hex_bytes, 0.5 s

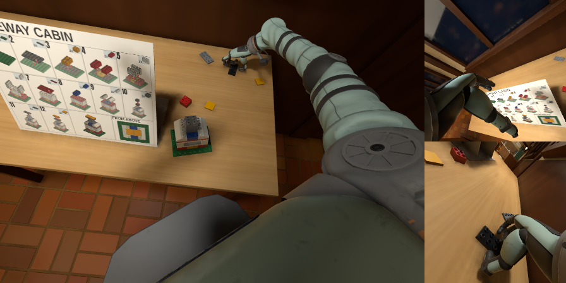R 149 565 591, 0 100 0, -96 0 27, 27, tips 13 12 90, 13 67 91, 5 37 62. L -186 90 247, 0 100 0, 49 0 -87, 81, tips 13 10 103, 18 -89 104, 3 -90 105. Base. Head -30 55. Camera 1268, 10 91 41, 99 -11 0

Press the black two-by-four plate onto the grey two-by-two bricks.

80080381D800800800AA8800800800800800800800800800800800800800800800000800800800800800800800800800800800800800800
